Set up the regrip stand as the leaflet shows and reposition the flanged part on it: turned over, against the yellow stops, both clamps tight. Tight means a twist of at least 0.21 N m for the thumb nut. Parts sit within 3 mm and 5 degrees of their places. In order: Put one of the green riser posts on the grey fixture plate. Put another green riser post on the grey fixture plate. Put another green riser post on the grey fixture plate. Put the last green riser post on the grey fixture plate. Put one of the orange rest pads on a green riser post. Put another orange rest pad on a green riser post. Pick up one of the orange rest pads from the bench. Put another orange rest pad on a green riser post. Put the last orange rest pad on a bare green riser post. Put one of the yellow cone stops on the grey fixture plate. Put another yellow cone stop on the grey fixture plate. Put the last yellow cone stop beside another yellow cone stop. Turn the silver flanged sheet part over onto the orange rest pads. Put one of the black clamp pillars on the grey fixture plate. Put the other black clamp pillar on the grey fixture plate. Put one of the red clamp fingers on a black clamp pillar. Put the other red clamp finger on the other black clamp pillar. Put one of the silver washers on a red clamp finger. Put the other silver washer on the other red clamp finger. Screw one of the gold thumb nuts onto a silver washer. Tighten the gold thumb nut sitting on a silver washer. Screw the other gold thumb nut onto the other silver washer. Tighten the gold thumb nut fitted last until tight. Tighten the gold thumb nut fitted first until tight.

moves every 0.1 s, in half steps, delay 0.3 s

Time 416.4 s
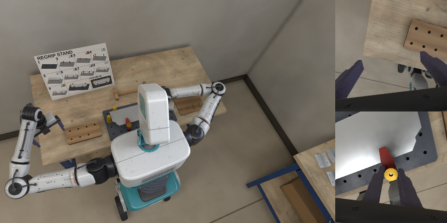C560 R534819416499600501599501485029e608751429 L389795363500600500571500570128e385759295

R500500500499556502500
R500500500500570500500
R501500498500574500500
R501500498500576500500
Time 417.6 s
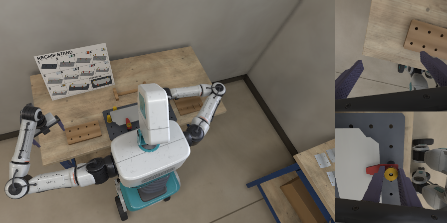C560 R534819416500600500514500401029e609752429 L389795363500600500571500570128e385759295

R498500499500576500500
R498500499500574500500
R500500500500574500500
R500500500500576500500
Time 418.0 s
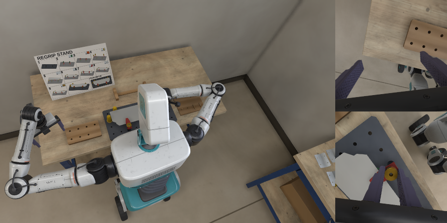C560 R534819416500600500459500409027e608752429 L389795363500600500571500570128e385759295

R500500500500576500500
R500500500500574500500
R500500500500574500500
R500500500500576500500
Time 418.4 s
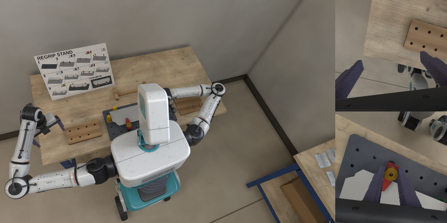C560 R534819416500600500416500445027e608753429 L389795363500600500571500570128e385759295

R500500500500576500500
R500500500500574500500
R500500500500574500500
R500500500500576500500
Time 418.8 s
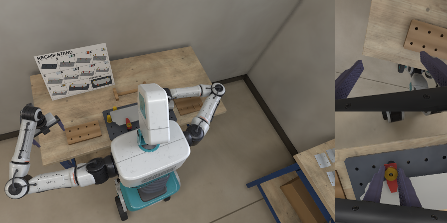C560 R534819416500600500400500492027e608753429 L389795363500600500571500570128e385759295

R500500500500576500500
R500500500500572500500
R500500500500550500500
hold
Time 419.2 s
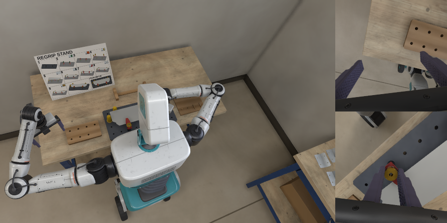C560 R534819416500600500415500553027e608754429 L389795363500600500571500570128e385759295

hold
R500500500500500500518
hold
hold
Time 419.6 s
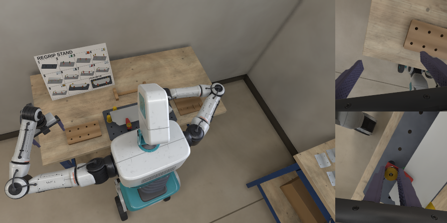C560 R534819416500600500434500575027e608754429 L389795363500600500571500570128e385759295

hold
hold
hold
hold
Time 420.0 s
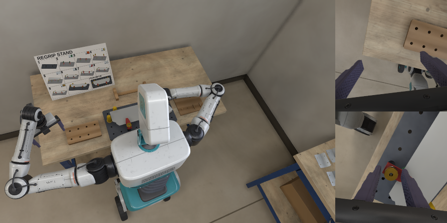C560 R534819416500600500434500575045e608754429 L389795363500600500571500570128e385759295

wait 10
R500500500500490500500
R500500500500466500500
R500500500500446500500
R500500500500440500500
R502500501500440500500
R502500501500440500500
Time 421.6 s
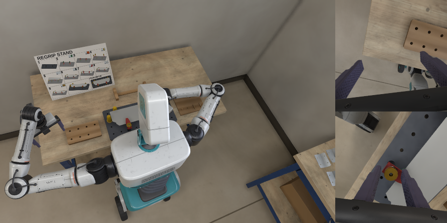C560 R534819416500600500422500563045e608754429 L389795363500600500571500570128e385759295

R500500500500438500500
R500500500500438500500
R499500502500440500500
R499500502500440500500
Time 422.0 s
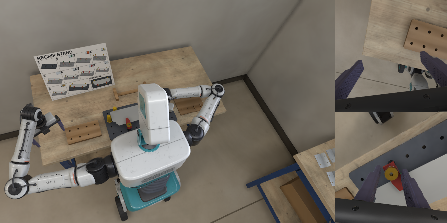C560 R534819416500600500402500522045e608755429 L389795363500600500571500570128e385759295

R498500499500438500500
R499500497502438501500
R501500498500438500500
R502500501500440500500
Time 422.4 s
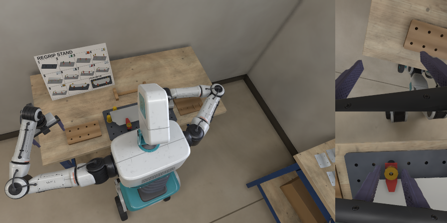C560 R534819417500600500403500476045e608756429 L389795363500600500571500570128e385759295

R501500503500440500500
R500500500500440500500
R500500500500440500500
R500500500500438500500
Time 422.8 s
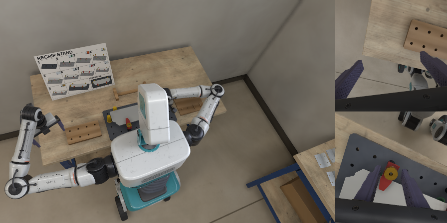C560 R534819416500600501424501435045e608756429 L389795363500600500571500570128e385759295

R500500500500438500500
R500500500500438500500
R500500500500440500500
R500500500500440500500
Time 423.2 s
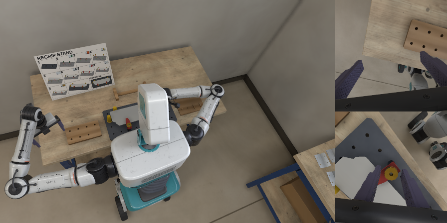C560 R534819416500600501462501408045e608757429 L389795363500600500571500570128e385759295

R498500499500438500500
R498500499500438500500
R500500500500440500500
R500500500500440500500
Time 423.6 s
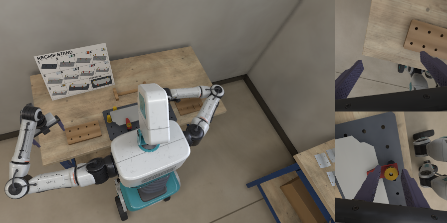C560 R534819416499600501507501400045e608758429 L389795363500600500571500570128e385759295

R500500500500438500500
R500500500500448500500
R502500501500472500500
hold
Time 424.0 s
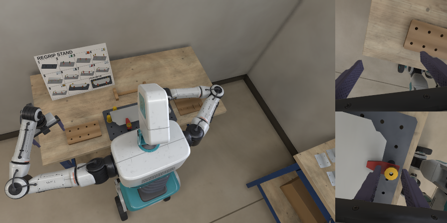C560 R534819416499600500546501411045e608758429 L389795363500600500571500570128e385759295

hold
hold
hold
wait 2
R500500500500500500495
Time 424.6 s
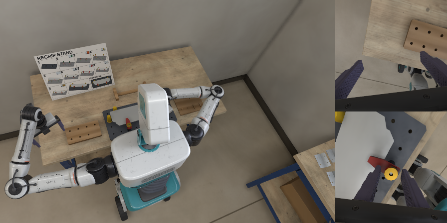C560 R534819416499600500566501425045e608758429 L389795363500600500571500570128e385759295

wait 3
R500500500500500500495
hold
R500500500500500500495
hold
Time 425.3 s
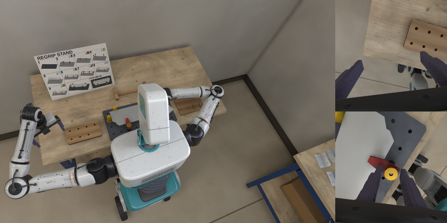C560 R534819416499600500566501425035e608758429 L389795363500600500571500570128e385759295

R500500500500500500495
hold
R500500500500500500495
hold
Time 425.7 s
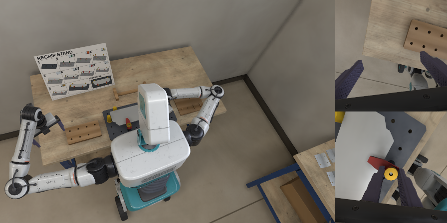C560 R534819416499600500566501425027e608758429 L389795363500600500571500570128e385759295

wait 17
R500500500500514500500
R500502500500544500500
R500502500500568500500
R500500500500578500500
R500500500500580500500
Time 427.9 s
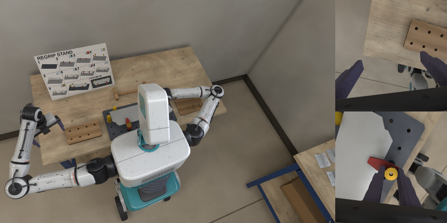C560 R534819416499600500559501420027e608758429 L389795363500600500571500570128e385759295

R500500500500578500500
R500500500500578500500
R500500500500580500500
R500500500500580500500
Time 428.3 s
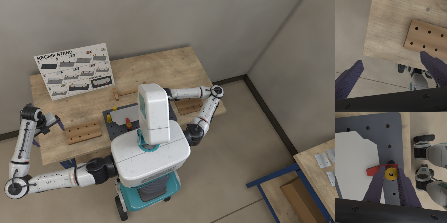C560 R534819416499600501513501401027e608759429 L389795363500600500571500570128e385759295

R500500500500578500500
R500500500500578500500
R500500500500580500500
R500500500500580500500
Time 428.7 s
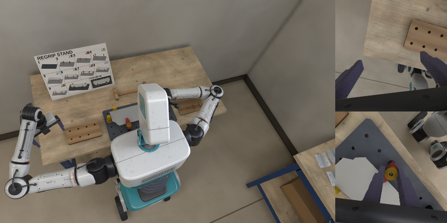C560 R534819416500600501448501414027e608759429 L389795363500600500571500570128e385759295

R500500500500578500500
R500500500500578500500
R500500500499580502500
R500500500499580502500
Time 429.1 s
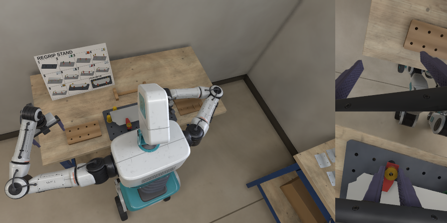C560 R534819416500600501409501458027e608760429 L389795363500600500571500570128e385759295

R500500500500578500500
R500500500500578500500
R500500500500580500500
R500500500500580500500
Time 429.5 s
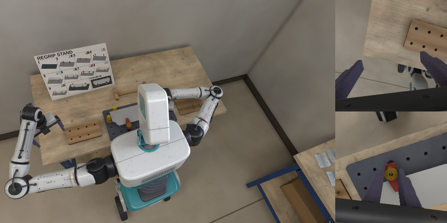C560 R534819416500600500401500517027e608761429 L389795363500600500571500570128e385759295

R500500500500566500500
R500500500500536500500
hold
hold
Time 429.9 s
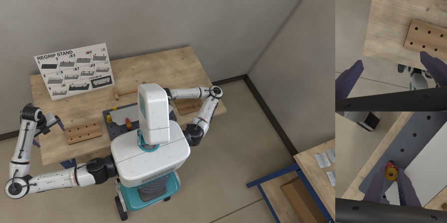C560 R534819416501600500427500569027e607761429 L389795363500600500571500570128e385759295

R500500500500500500518
hold
hold
hold
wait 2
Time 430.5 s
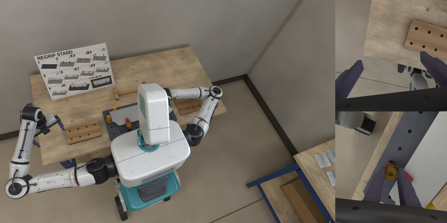C560 R534819416501600500434500575027e607761429 L389795363500600500571500570128e385759295

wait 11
R500500500500490500500
R500500500500466500500
R500500500500446500500
R500500500500440500500
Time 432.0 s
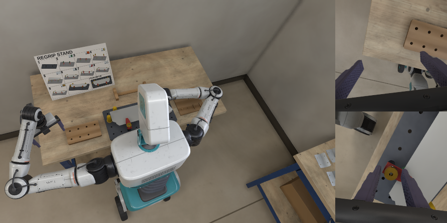C560 R534819416501600500434500575045e607761429 L389795363500600500571500570128e385759295

R500500500500440500500
R500500500500440500500
R500500500500438500500
R500500500500438500500
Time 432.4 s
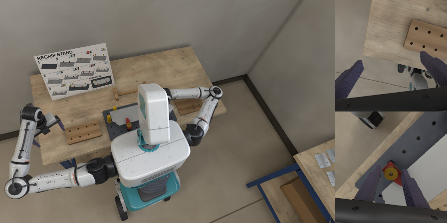C560 R534819416501600500413500549045e607762429 L389795363500600500571500570128e385759295

R500500500500440500500
R499500502502440501500
R499500502502438501500
R500500500500438500500
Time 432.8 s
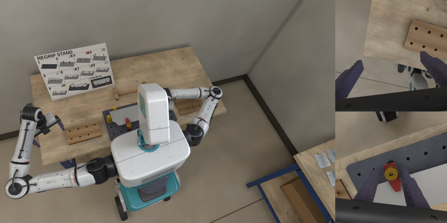C560 R534819416501600500400501504045e607762429 L389795363500600500571500570128e385759295

R500500500500440500500
R500500500500440500500
R502500501500438500500
R502500501500438500500
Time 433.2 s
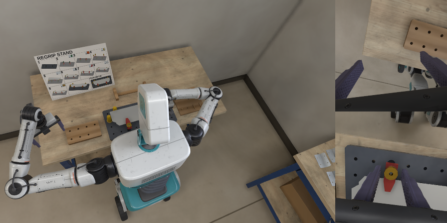C560 R534819417500600501409500459045e607762429 L389795363500600500571500570128e385759295

R500500500500440500500
R498500499500440500500
R498500499500438500500
R500500500500438500500
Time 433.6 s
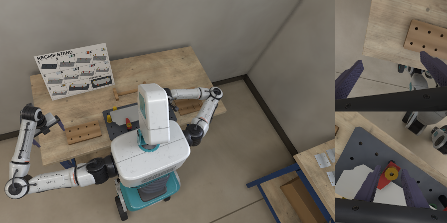C560 R534819417499600501437501422045e608763428 L389795363500600500571500570128e385759295

R500500500500440500500
R500500500500440500500
R500500500500438500500
R501500498500438500500
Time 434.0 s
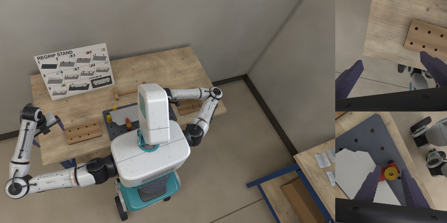C560 R534819416499600501478501402045e608763428 L389795363500600500571500570128e385759295

R501500498500440500500
R502500501500440500500
R501500503500440500500
R500500500500448500500
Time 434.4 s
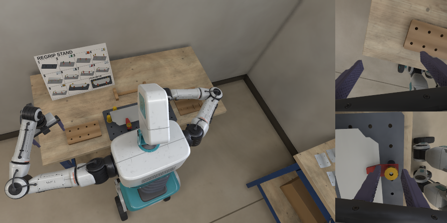C560 R534819416499600500519501402045e608764428 L389795363500600500571500570128e385759295

R498500499502472501500
hold
R500500500500500500500
hold
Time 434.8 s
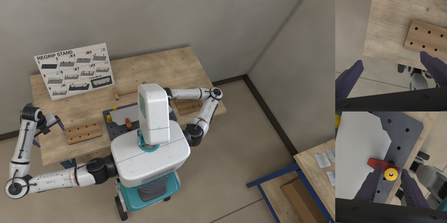C560 R534819416499600500563501422045e608764428 L389795363500600500571500570128e385759295

R500500500
hold
hold
R500500500500500500495
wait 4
R500500500500500500495
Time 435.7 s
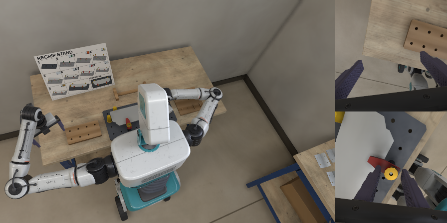C560 R534819416498600500566501425045e608764428 L389795363500600500571500570128e385759295

hold
R500500500500500500495
hold
R500500500500500500495
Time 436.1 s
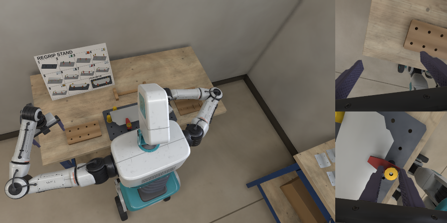C560 R534819416498600500566501425035e608764428 L389795363500600500571500570128e385759295

hold
R500500500500500500495
hold
hold
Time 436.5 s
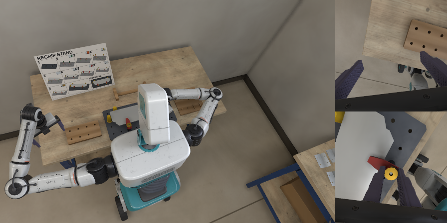C560 R534819416498600500566501425027e608764428 L389795363500600500571500570128e385759295

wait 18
R500500500500512500500
R500500500500542500500
R500500500500568500500
R500500500500578500500
R500500500500580500500
R500500500500580500500
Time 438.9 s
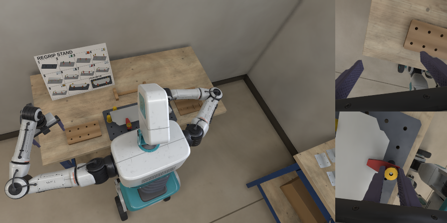C560 R534819416498600501548501412027e608764428 L389795363500600500571500570128e385759295

R500500500500578500500
R500500500500578500500
R500500500500580500500
R500500500500580500500
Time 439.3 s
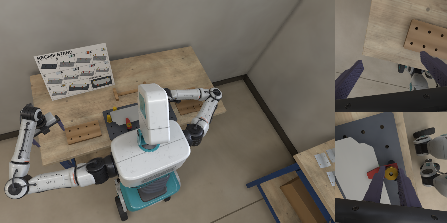C560 R534819416499600501490501400027e607765428 L389795363500600500571500570128e385759295

R500500500499578502500
R500500500499578502500
R500500500498580499500
R500500500498580499500
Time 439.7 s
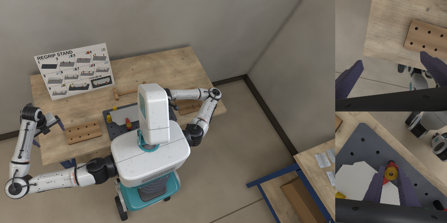C560 R534819416500600502436501423027e607765429 L389795363500600500571500570128e385759295

R500500500500578500500
R500500500500578500500
R500500500500580500500
R500500500500580500500
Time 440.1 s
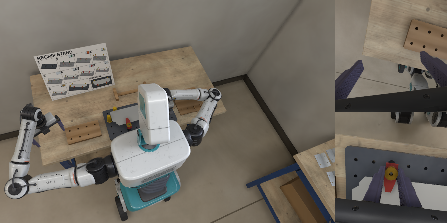C560 R534819416501600501404501473027e607766429 L389795363500600500571500570128e385759295

R500500500500578500500
R500500500500578500500
R500500500500580500500
R500500500500566500500
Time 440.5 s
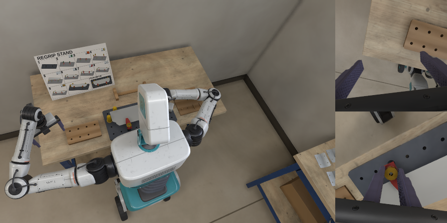C560 R534819416501600500405501532027e606767429 L389795363500600500571500570128e385759295

R500500500500536500500
hold
hold
R500500500500500500518
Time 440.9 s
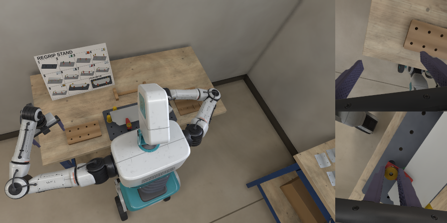C560 R534819416501600500433501574027e606767429 L389795363500600500571500570128e385759295

hold
hold
hold
hold
hold
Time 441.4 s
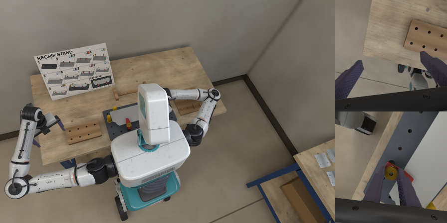C560 R534819416501600500435501576033e606767429 L389795363500600500571500570128e385759295

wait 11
R500500500500490500500
R500500500500466500500
R500500500500446500500
R500500500500440500500
R500500500500440500500
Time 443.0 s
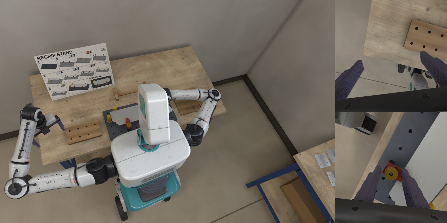C560 R534819416501600500432501574045e606767429 L389795363500600500571500570128e385759295

R500500500500440500500
R500500500500438500500
R500500500500438500500
R500500500500438500500
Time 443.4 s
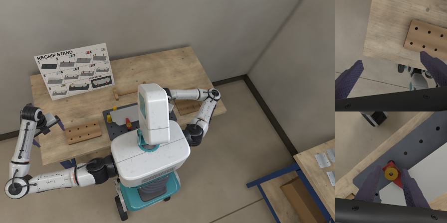C560 R534819416501600500408501539045e606767429 L389795363500600500571500570128e385759295

R500500500502440501500
R500500500502440501500
R500500500500440500500
R500500500500438500500
